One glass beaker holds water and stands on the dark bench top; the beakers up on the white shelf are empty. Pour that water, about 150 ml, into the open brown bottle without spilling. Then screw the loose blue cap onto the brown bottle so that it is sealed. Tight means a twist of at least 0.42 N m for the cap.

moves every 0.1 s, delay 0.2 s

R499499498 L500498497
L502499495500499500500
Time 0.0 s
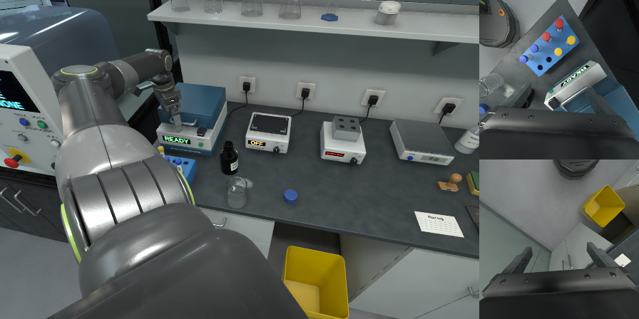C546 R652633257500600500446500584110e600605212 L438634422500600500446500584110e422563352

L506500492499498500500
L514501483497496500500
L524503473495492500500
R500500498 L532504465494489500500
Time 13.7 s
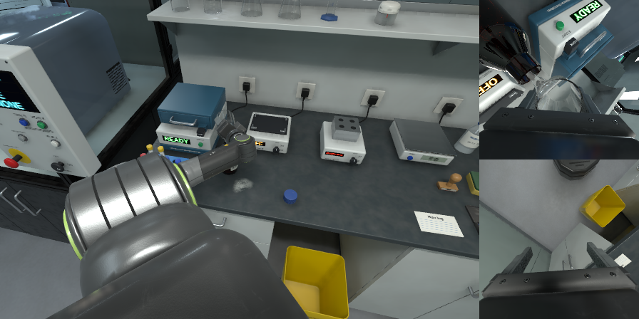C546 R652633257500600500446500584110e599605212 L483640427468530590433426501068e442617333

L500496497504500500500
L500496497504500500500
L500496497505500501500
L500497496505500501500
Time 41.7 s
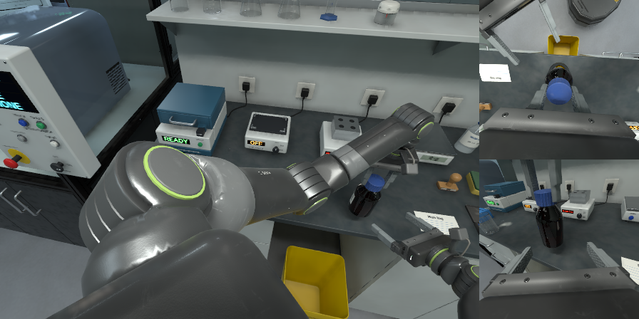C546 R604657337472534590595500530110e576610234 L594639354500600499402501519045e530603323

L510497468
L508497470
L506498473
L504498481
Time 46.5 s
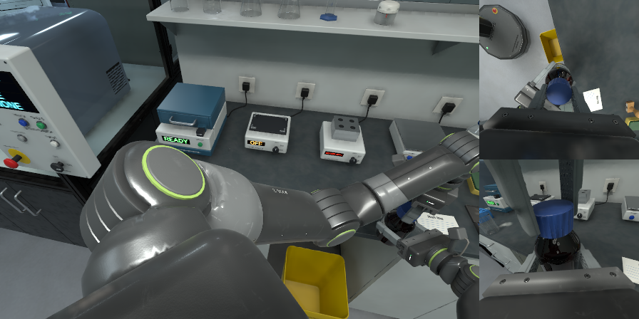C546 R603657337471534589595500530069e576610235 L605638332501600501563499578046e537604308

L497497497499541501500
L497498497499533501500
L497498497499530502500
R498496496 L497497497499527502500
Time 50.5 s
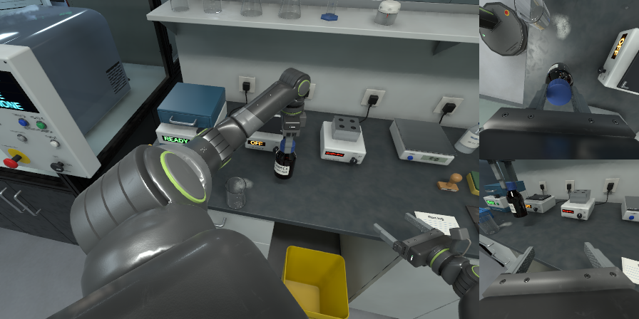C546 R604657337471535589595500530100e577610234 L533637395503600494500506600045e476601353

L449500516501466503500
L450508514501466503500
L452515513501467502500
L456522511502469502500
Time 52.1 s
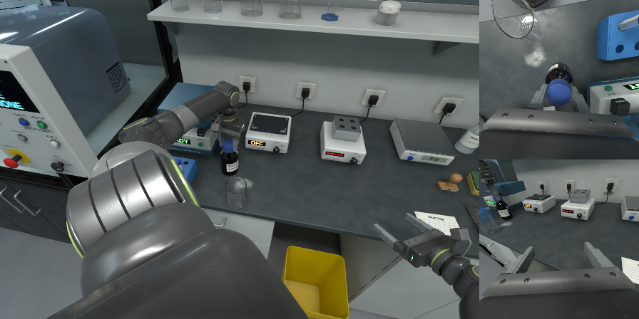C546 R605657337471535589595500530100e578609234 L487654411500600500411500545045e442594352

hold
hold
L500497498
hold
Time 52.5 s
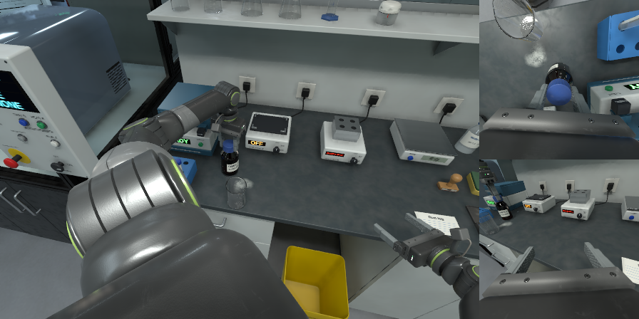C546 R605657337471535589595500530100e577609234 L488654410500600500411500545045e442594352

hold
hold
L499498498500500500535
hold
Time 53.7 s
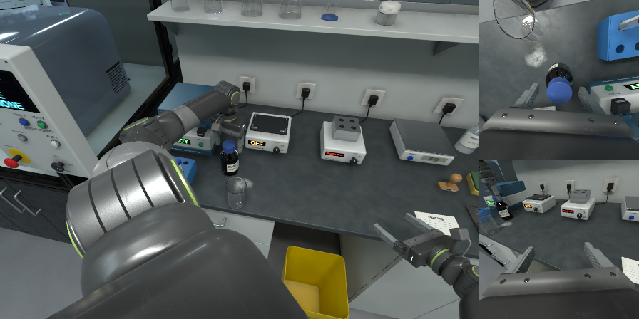C546 R605657337471535589595500530100e578609234 L488654411500600500411500545080e443594352

L499479496
L498469493
L497462489
L496462484
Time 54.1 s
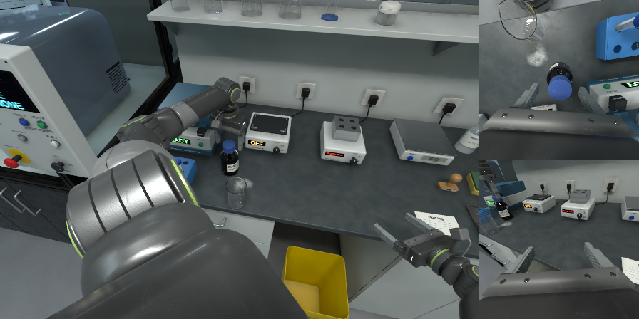C546 R605657337471535589595500530100e577609234 L488649410500600500411500545080e441591353

L495468483
L497478487
L498487492
L499494496
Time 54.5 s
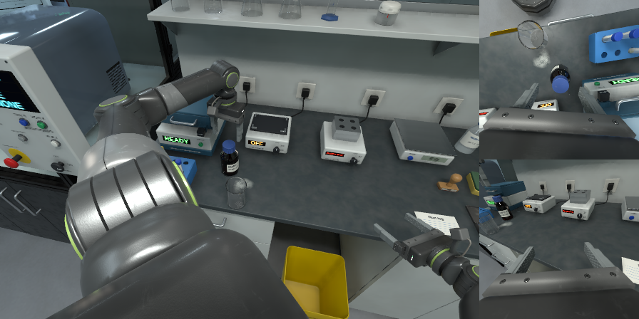C546 R605657337471535589595500530100e578609234 L486634405500600500411500545080e433579354

hold
hold
hold
hold
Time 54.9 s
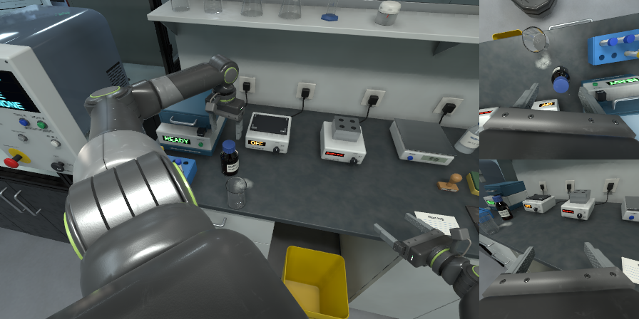C546 R605657337471535589595500530100e578609234 L486631403500600500411500545080e431576354

hold
L498499498
hold
hold
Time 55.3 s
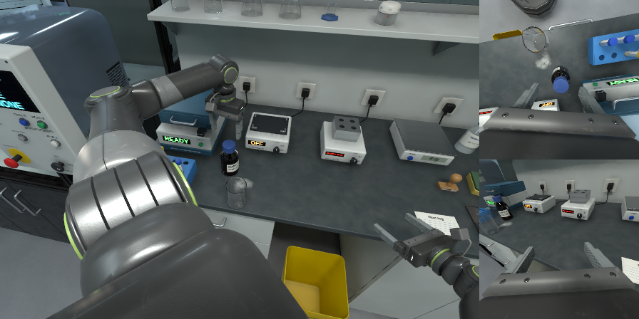C546 R605657337471535589595500530100e578609234 L486631403500600500411500545080e431575354

hold
hold
hold
hold
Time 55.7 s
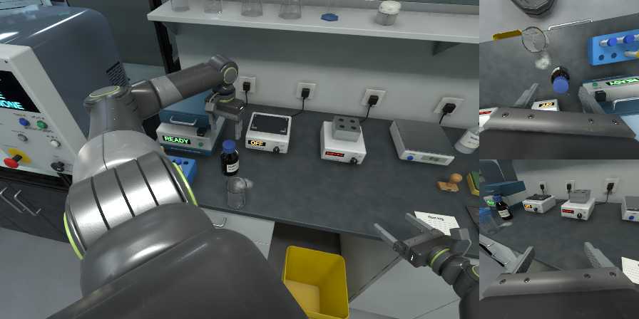C546 R605657337471535589595500530100e578609234 L486631403500600500411500545080e431575354

hold
hold
hold
hold
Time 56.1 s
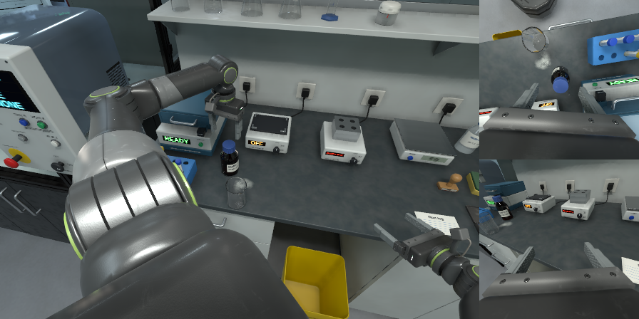C546 R605657337471535589595500530100e578609234 L486631403500600500411500545080e431575354

hold
hold
hold
hold
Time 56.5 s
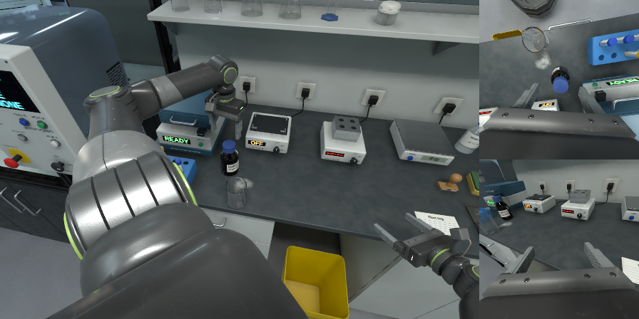C546 R605657337471535589595500530100e578609234 L486631403500600500411500545080e431575354

hold
hold
hold
hold
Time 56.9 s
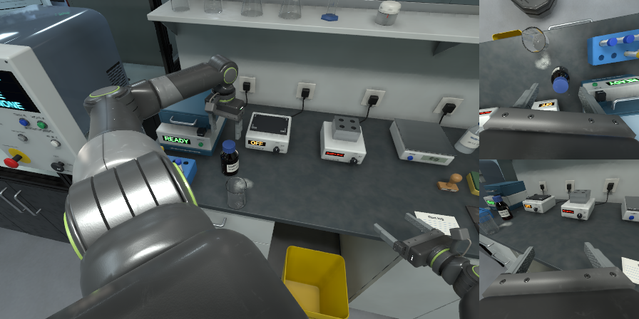C546 R605657337471535589595500530100e578609234 L486631403500600500411500545080e431575354

done
